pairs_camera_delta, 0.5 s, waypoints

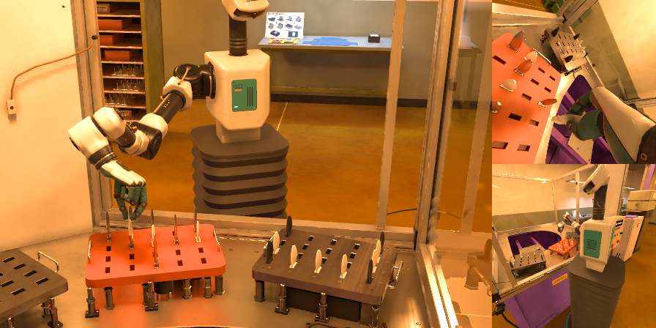R -288 126 1471, -1 100 6, 100 1 -5, 2, tips 15 38 124, 23 54 126, 6 54 125, -10 42 56, -22 42 51. Base. Camera 879, 0 -94 -35

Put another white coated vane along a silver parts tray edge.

position x=+4 y=-4 z=+2 rotation rx=-0.1 ry=-0.1 rz=+0.2 grip=-2 thumb thumb_x=+2 thumb_y=+14 thumb_z=-5 index index_x=-1 index_y=-7 index_z=-3 middle middle_x=+0 middle_y=-6 middle_z=-3 ring ring_x=+0 ring_y=+0 ring_z=+0 little little_x=+0 little_y=+0 little_z=+0 | base forward=-58 left=+97 turn_left=+8.2
